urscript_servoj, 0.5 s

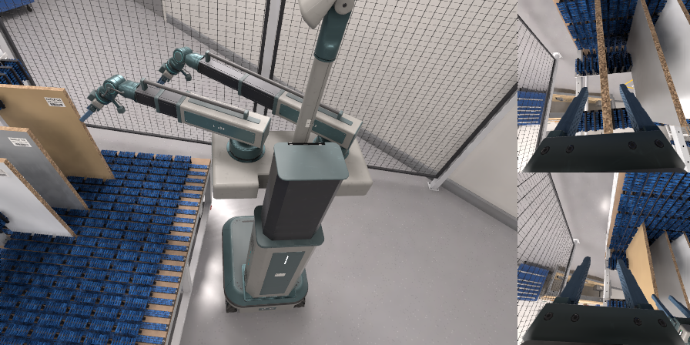R joints -54 145 182 17 -58 -29, 509 554 1030, 12 57 -81, -98 21 0, 50. L joints 66 71 67 -12 -49 18, 304 820 1048, 13 67 -73, -98 20 1, 60. Torso joints 735. Camera -801 306 2076, 60 -14 -79, -10 -99 10
servoj([-0.9369, 0.145, 0.182, 0.2946, -1.0093, -0.5100]) # right
rq_move(96) # right
servoj([1.1438, 0.071, 0.067, -0.2158, -0.8465, 0.3086]) # left
rq_move(64) # left
set_torso([0.735])

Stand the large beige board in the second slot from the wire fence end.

servoj([1.1809, 0.109, 0.105, -0.1621, -0.8852, 0.2492]) # left
rq_move(112) # left
